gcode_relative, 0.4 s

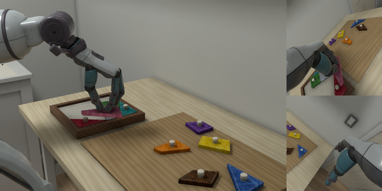R 594 -428 289, 0 0 -100, 99 -17 0, 119, tips 21 -13 152, 30 130 154, 6 130 155. L 720 190 101, 0 0 -100, -69 72 0, 6, tips 22 -43 153, 33 -67 154, 9 -71 155. Base. Camera 60 -452 476, 74 57 -36, 60 -80 -1

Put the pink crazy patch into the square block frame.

T2 G91 G1 X21.3 Y73.7 Z-6.4 A-0.1 B0.0 C-1.8 S0.0
